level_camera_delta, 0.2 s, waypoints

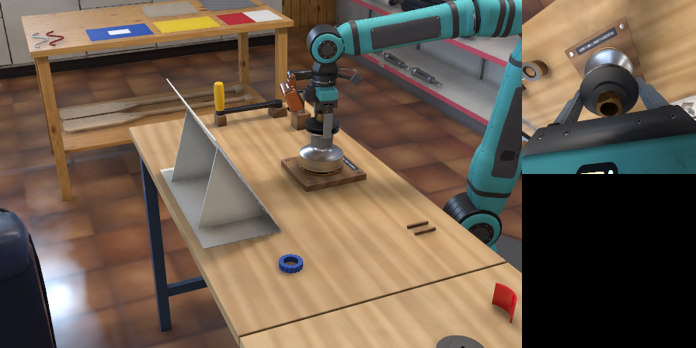R 153 689 1571, 0 100 0, 16 0 -99, 88. Camera 1648, -1 47 88, 100 2 0

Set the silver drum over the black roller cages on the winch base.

R501501501500500500490
